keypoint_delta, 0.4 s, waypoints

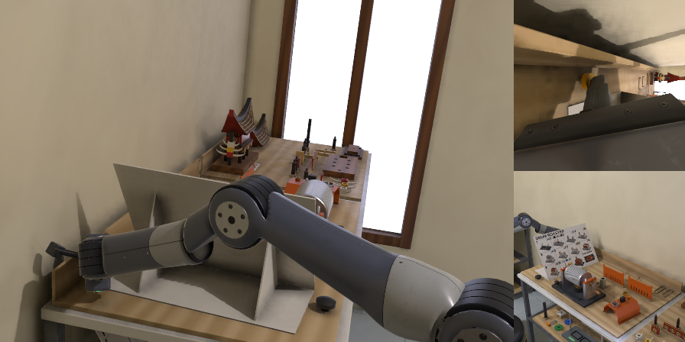R -289 593 1177, -22 49 84, -13 -87 48, 0. Base. Camera 634, 3 28 96, 100 -9 0

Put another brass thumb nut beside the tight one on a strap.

R501501494500502498499502499 B500500500
